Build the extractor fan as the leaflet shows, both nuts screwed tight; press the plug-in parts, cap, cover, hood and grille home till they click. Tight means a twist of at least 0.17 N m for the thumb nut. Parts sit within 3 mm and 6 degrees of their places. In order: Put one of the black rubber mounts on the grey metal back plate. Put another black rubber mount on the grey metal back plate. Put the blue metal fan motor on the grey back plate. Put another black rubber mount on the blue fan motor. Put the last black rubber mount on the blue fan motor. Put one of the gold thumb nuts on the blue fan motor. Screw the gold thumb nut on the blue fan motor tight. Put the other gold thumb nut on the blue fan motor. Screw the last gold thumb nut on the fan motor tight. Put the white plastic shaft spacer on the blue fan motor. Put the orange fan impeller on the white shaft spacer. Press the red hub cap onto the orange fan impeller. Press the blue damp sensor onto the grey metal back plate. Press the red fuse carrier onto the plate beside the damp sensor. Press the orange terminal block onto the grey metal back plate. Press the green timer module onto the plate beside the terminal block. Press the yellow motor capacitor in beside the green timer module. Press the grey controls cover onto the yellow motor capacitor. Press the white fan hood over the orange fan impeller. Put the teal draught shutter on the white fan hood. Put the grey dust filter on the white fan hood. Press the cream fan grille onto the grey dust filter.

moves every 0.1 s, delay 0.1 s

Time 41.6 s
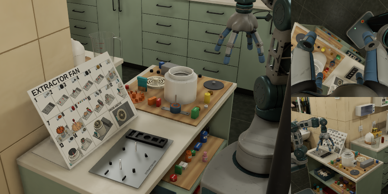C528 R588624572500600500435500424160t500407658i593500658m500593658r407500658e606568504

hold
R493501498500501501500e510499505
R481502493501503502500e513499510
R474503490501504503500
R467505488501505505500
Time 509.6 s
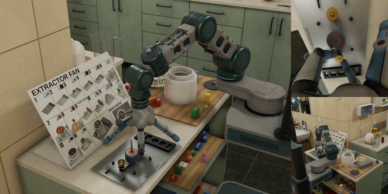C528 R494685511500600500496500600020t500479658i625500637m500518658r374500636e546592553

Rt500503499
Rm500494498
Rt500501499m500498499
R500499500499497500500t500499500m500501500
R500499500499480500500t500497500m500503500
R500500500500462500500t500495500m500505499
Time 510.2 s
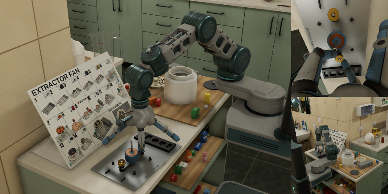C528 R494685510500600500491500600023t500478658i625500637m500520659r374500636e545592553

R500500500500453500500t500494500m500508499r501500501
R500500500500451500500t500498500i499500501m500506499e501503501
R500500500500452500500m500502500r502500502
R501500500500452500500
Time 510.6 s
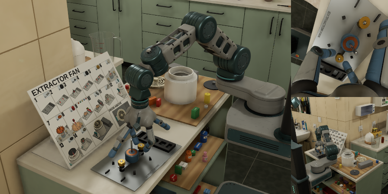C528 R494685510500600500429500571035t500473658i625500637m500527658r374500636e546592553

R500500500500452500500m500499500
R500500501500452500500
R500500501500452500500
R500500500500455500500
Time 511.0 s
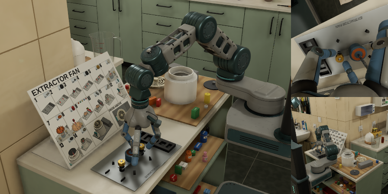C528 R494685510500600500400500506033t500474658i624500638m500526658r376500638e546593553

R500500500500472500500e501502501
R500500500500490500500
hold
hold
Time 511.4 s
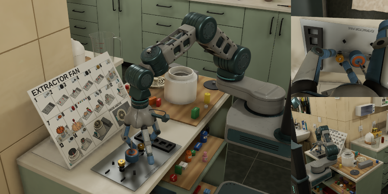C528 R494685510500600500404500472033t500474658i624500638m500526658r376500638e546593554

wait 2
Rt500506500i501500499m500494501r498500497
Rm500494500
Rm500493500r499500499
Rm500491498
Rm500491497
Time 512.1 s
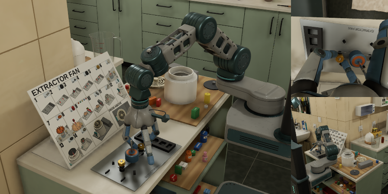C528 R494685510500600500404500472022t500479658i625500637m500520659r375500636e546593553

Rt500502499m500490497
Rt500503498
Rt500504498
Rt500505497m500491496
hold
Rt500505498
hold
R501500500500502500500
R501500500500514500500
R501500500500527500500
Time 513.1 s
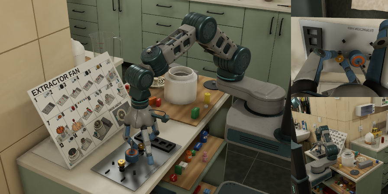C528 R494685510500600500403500476021t500480657i625500637m500519659r374500636e546593553

R501500500500534500500
R500500501500535500500
R500500501500535499500
R500500501500535499500e500503502
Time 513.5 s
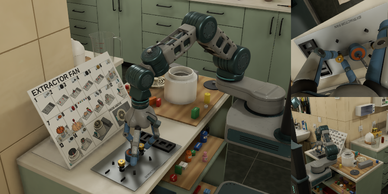C528 R494685510500600500403500524020t500480657i625500637m500520659r374500636e546592553

R500500501500535500500
R500499500500534500500
R500499499500534500500
R500500500500535500500
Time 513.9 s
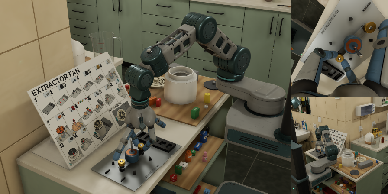C528 R494685510500600500428500569020t500480657i625500637m500519659r374500636e546593553

R501500501500535500500
R500499500500535500500
R499499500500534500500
R500500500500532500500e500502501
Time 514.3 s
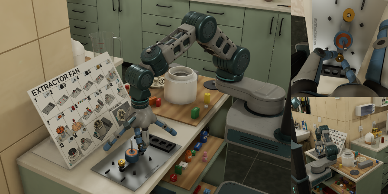C528 R494685510500600500472500596020t500480657i625500637m500519659r374500636e546592553

R500500500500520500500t500500501
R500500500500507500500
Rt500502500
Rt500504498
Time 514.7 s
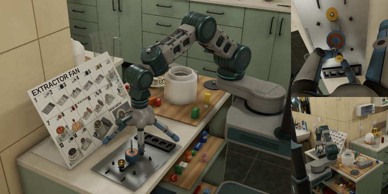C528 R494685511501600500497500600021t500478659i625500637m500518658r374500636e545593553

Rt500503498m500494497
Rt500501499m500498499
R501500500500497500500t500498501m500501500
R500499500500480500500t500496501m500503500
R500500500500462500500t500494500m500505499
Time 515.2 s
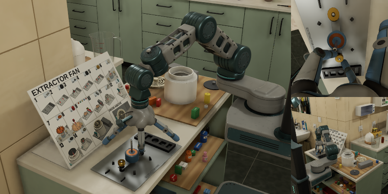C528 R494685510500600500491500600023t500477659i625500637m500520659r374500636e546593553

R500500500500453500500m500508499r501500501
R500500500500452500500t500498499i499500501m500506499
R500500500500452500500t500501499m500503499r501500501
R500500501500452500500e502503502
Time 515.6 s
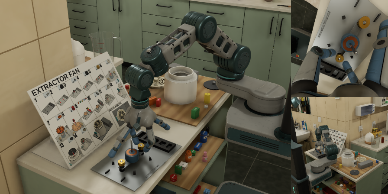C528 R494685510500600500430500571035t500473658i625500637m500527658r375500637e546592553

R500500501500451500500m500499500
R500500501500451500500
R500499500500452500500
R500500500500456500500
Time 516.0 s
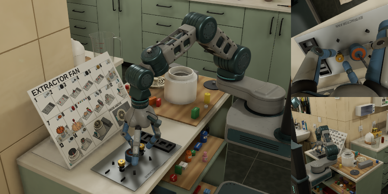C528 R494685511500600500400500506033t500474657i624500638m500526657r375500637e546593553

R500500500500472500500
hold
R500500500500499500500
hold
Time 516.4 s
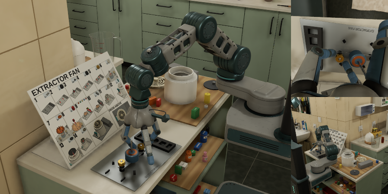C528 R494685510500600500404500472033t500474657i624500638m500526657r375500637e546593553

Rt500506500i501500499m500494501r499500499
hold
Rm500493500
Rm500491498
Rt500502500m500490497
Rm500490497
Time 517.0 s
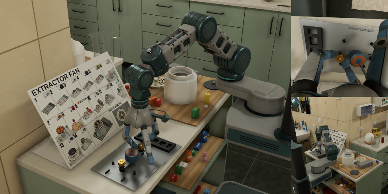C528 R494685510500600500404500472022t500479658i625500637m500519659r375500637e546593553

Rt500504499
hold
Rt500505497
Rt500506497
R501500500
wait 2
R501500500500514500500
R501500500500529500500
R500500500500534500500e500502500
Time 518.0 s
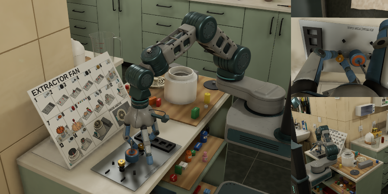C528 R494685511500600500402500480020t500480657i625500637m500519659r375500637e546592553

R500500500500534500500
R500500501500535500500
R500500500500535500500
R500499498500534500500t500499500
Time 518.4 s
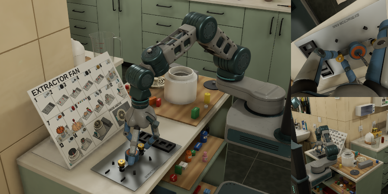C528 R494685511500600500405500531020t500480657i625500637m500519659r375500637e546593553

R499499498499534500500
R500500500499535500500
R501499500500535500500t500501500e501502501
R501500499500534500500t500503500
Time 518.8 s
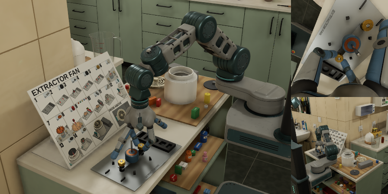C528 R494685511500600500433500574021t500478658i625500637m500518659r375500637e546592553

R501500499500534500500t500505499
R501500500500534500500
R501500500500532500500
R501500500500520500500t500502498
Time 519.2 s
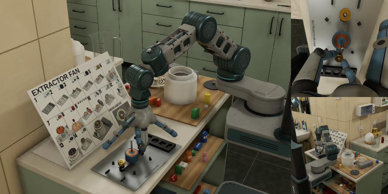C528 R494685510500600500478500598021t500479658i625500637m500519659r375500637e546592553

R500500500500507500500
Rt500504497
Rt500505497
Rt500504498m500494497
R500499499500497500500t500501500m500498499
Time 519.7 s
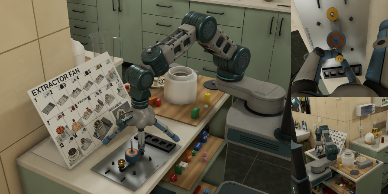C528 R494685511500600500496500600020t500479657i625500637m500518659r375500637e546592553

R500499500500493500500t500498501m500501500
R500500500499491500500t500496501m500503500
R500500500499492500500t500494500m500504500
Rm500509499r501500501
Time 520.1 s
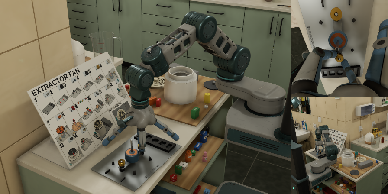C528 R494685510500600500488500599025t500477658i625500637m500520659r375500637e546592553

Rt500499500i499500501m500506499
Rt500501500m500503499
hold
Rr501500501
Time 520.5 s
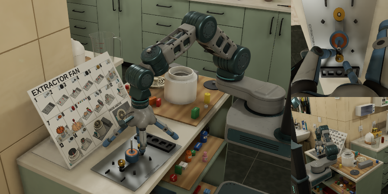C528 R494685510500600500484500599034t500474658i624500638m500527658r375500637e546592553

Rt500490503i496500504m500509503r505500504
Rt500469506i486500511m500531506r514500511
Rt500450503i476500516m500548503r524500516
Rt500449497i474500515m500556496r525500515
Rt500465494i481500510r519500510
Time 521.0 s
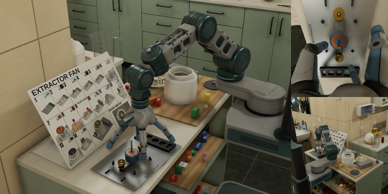C528 R494685510500600500484500599109t500434663i608500650m500562664r392500650e546592553

Rt500481495m500523494r510500505
Rm500509497
hold
Rt500506500i493500500m500494500r507500500
Rt500512500i488500500m500488500r512500500
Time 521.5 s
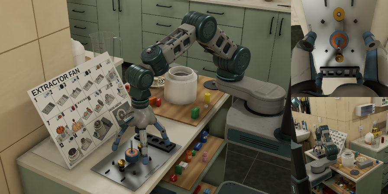C528 R494685510500600500484500599160t500407657i594500657m500593657r406500657e546592553

Rt500512500i488500500m500488500r512500500
Rt500511500i489500500m500489500r511500500
Rt500511500i489500500m500489500r511500500
Rt500511500i489500500m500489500r511500500
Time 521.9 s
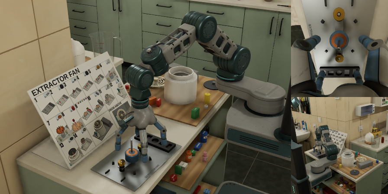C528 R494685510500600500484500599140t500421658i580500658m500580658r420500658e546592553

Rt500511500i489500500m500489500r511500500
Rt500511500i489500500m500489500r511500500
Rt500511500i489500500m500489500r511500500
Rt500511500i489500500m500489500r511500500
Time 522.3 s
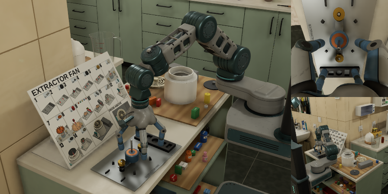C528 R494685510500600500484500599113t500435658i567500658m500567658r433500658e546592553

Rt500512500i489500500m500489500r511500500
Rt500512500i488500500m500488500r512500500
Rt500512500i488500500m500488500r512500500
Rt500512500i488500500m500488500r512500500
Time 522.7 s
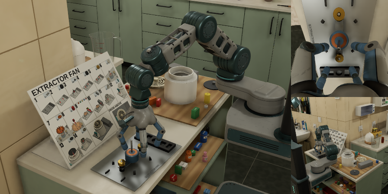C528 R494685510500600500484500599085t500450658i554500658m500554658r446500658e546592553

Rt500513500i488500500m500487500r512500500
Rt500513500i487500500m500487500r513500500
Rt500513500i487500500m500487500r513500500
Rt500506500i487500500m500487500r513500500
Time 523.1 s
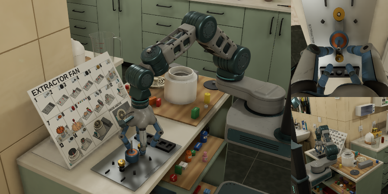C528 R494685510500600500484500599054t500466658i540500658m500539658r460500658e546592553

Rt500505500i494500500m500493500r506500500
Ri494500499m500494499r506500499
Rt500505499i495500498m500494498r505500498
Rt500500499i497500500m500498500r503500500
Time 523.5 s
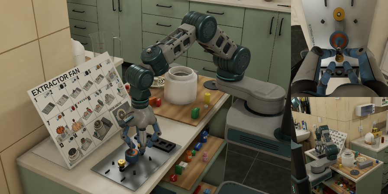C528 R494685510500600500484500599034t500474658i529500658m500528658r471500658e546592553

Rt500499500
hold
hold
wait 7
R500500500500496500500
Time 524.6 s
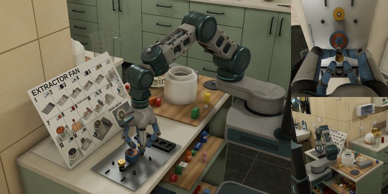C528 R494685510500600500484500599032t500474658i526500658m500526658r474500658e546592553

R500500500500493500500
R500500500500493500500
R500500500500493500500
R500500500500493500500
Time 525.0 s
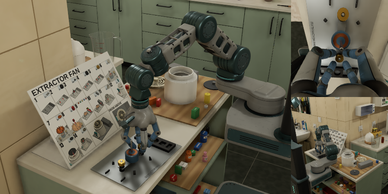C528 R494685510500600500475500597032t500474658i526500658m500526658r474500658e546592553

R500500500500493500500
hold
R500500500500498500500
hold
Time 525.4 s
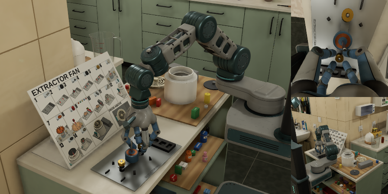C528 R494685510500600500468500595032t500474658i526500658m500526658r474500658e546592553

hold
Rt500506500i494500500m500494500r506500500
hold
Rt500506500i494500500m500494500r506500500
Ri494500500m500494500r506500500
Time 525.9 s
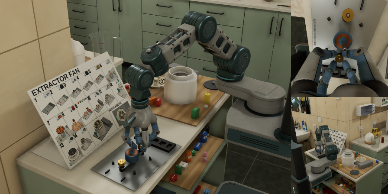C528 R494685510500600500467500595024t500479658i522500658m500522658r478500658e546592553

Rt500502499i498500499m500498499r502500499
Rt500509495i487500493m500487493r512500493
Rt500516491i477500486m500477486r523500486
Rt500520488i470500481m500470481r530500481
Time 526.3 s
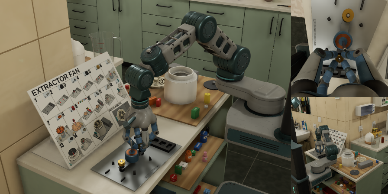C528 R494685510500600500467500594019t500481657i519500658m500519658r481500657e546592553

Rt500519489i471500482r528500483
Rt500519490
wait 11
R500499501500503500500
R500499501500505500500
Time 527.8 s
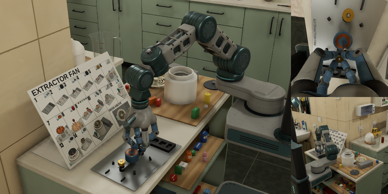C528 R494685510500600500467500594018t500481657i519500657m500518657r481500657e546592553

R500499501500506500500
R500499501500507500500
R500499501500507500500
R500499501500506500500
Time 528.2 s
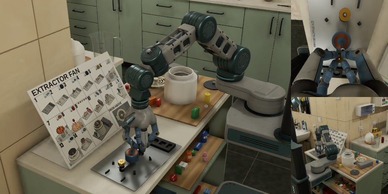C528 R494685510500600500475500597018t500481657i519500657m500518657r481500657e546592553

R501499501500506500500
R501499501500506500500
R500499500500506500500
R500499500500506500500
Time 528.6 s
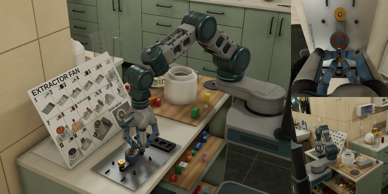C528 R494685510500600500483500599018t500481657i519500657m500518657r481500657e546592553

R500499501500505500500
R500499501500504500500
Re500503501
R500499501500502500500
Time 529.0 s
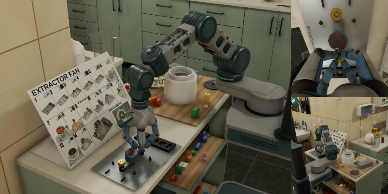C528 R494685510500600500490500599018t500481657i519500657m500518657r481500657e546592553

R500499501500503500500
hold
R500499501500502500500
R501499501500503500500
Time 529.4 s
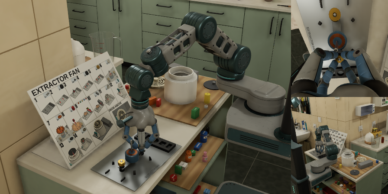C528 R494685510500600500492500600018t500481657i519500657m500518657r481500657e546593553

R501499501500503500500
R500499501500503500500
hold
R500499501500502500500
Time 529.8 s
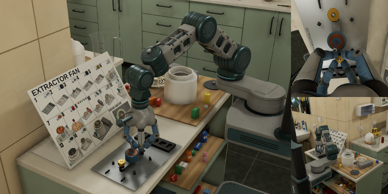C528 R494685510500600500495500600018t500481657i519500657m500518657r481500657e546593553

R500499501500503500500
R500499501500503500500
R500499501500503500500
hold
